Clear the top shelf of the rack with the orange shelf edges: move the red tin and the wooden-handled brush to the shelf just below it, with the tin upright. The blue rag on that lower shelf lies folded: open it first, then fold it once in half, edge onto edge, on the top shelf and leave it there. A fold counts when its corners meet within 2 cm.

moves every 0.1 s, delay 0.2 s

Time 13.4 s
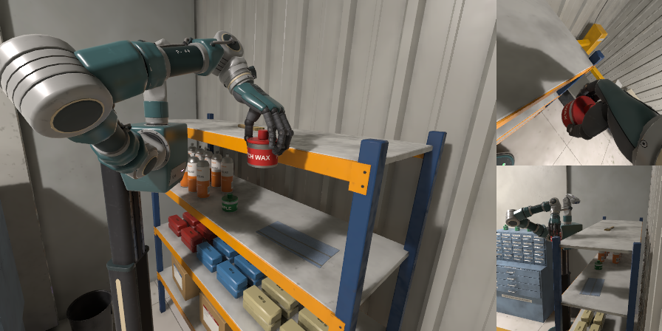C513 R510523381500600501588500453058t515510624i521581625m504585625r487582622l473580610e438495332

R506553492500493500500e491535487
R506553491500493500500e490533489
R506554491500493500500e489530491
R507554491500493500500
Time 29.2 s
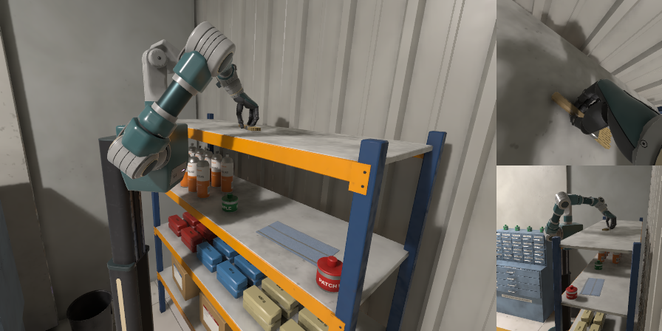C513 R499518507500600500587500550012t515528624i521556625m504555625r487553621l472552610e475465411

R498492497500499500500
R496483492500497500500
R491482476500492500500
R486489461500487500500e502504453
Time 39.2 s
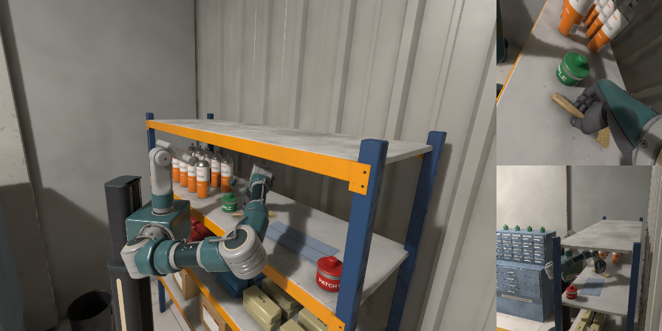C513 R503605474500600501472499596017t514526625i520559626m504557626r487555622l472553609e499583377

Rt500493500i501513500m500512500r501511500l500519500
Rt501497500m500510500r501509500
Rt501501500r500507500l501509500
hold
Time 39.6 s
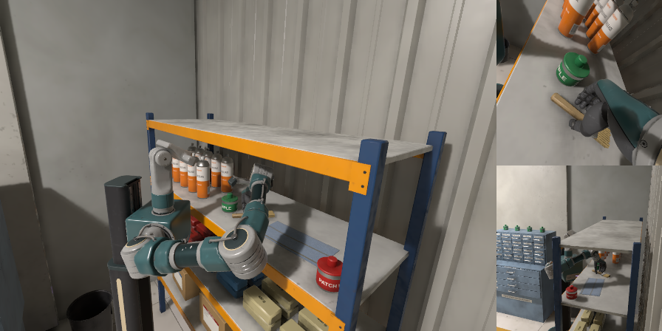C513 R503605474500600501472499596035t514519625i520570626m504568626r487567622l472566610e499583377

hold
Ri500499500
hold
hold
hold
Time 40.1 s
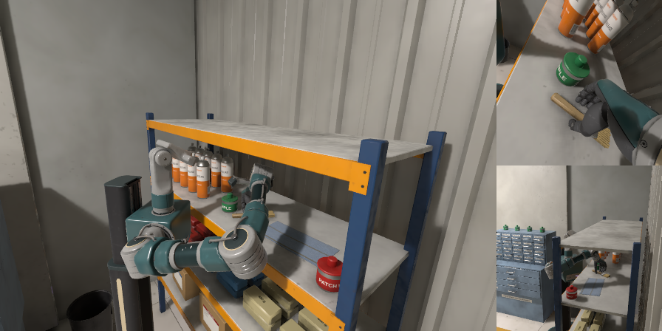C513 R503605474500600501472499596038t515520625i520573626m504573626r487573622l473575610e499583377

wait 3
R500489500504500501500
R503479496508500502500
R513478485507499502500
R523483474e495505486
R531490467499499500500e495502488
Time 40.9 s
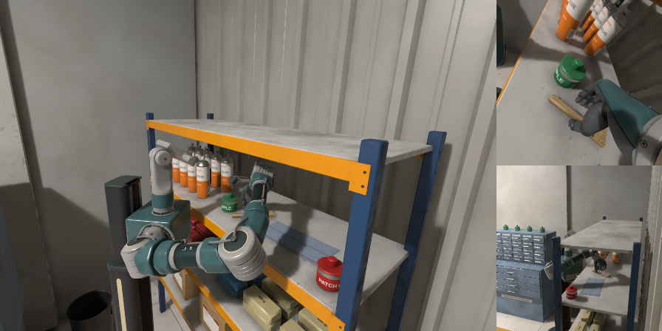C513 R503601474499600506472494596038t515520625i520573626m504573626r487573622l473575610e498584375

R534495464496499499500t500499500i501502500m500501500r500502500l500502500e496501491
R534499464494499499500e497501494
R535500463495499498500t500498500m500502500e498501495
R535500462496499498500t500497500i500503500m500503500r500503500l500503499e498502495
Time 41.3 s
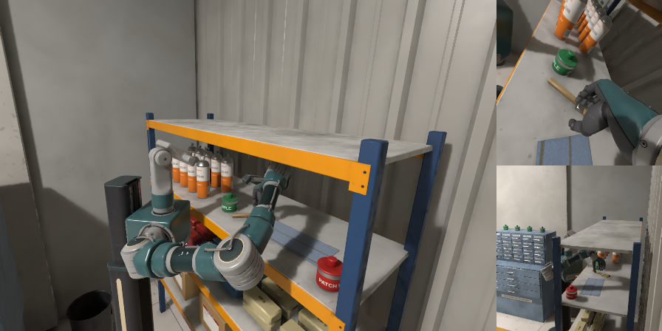C513 R517596459498600506470494595039t515520625i521574626m504574626r487574622l473576610e496586370

R534501463497499499500t500498500i500501500m500502500r500501500l500501500e500503498
R531501466t500495500i500505500m500505500r500505500l500505500e500503499
R529501469498499499500t500498500i500501500m500501500r500501500l500501500e500500501
R527501471t500494500i500506500m500506500r500506500l500506500
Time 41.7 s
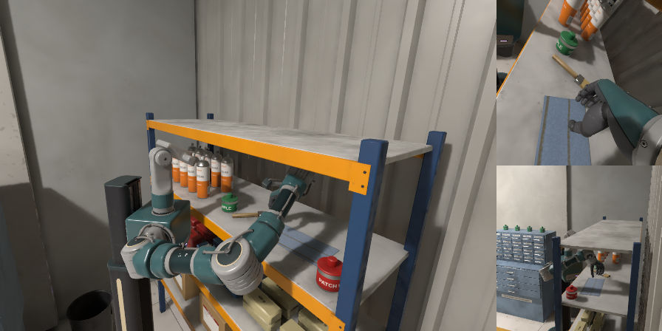C513 R531596444499600502469498595043t515518625i521576626m504576626r487577622l473579609e496586368

R525501473t500499500i500501500m500501500r500501500l500501500
R521502477t500494500i500506500m500506500r500506500l500506500
R515501484t500496500
R507500492
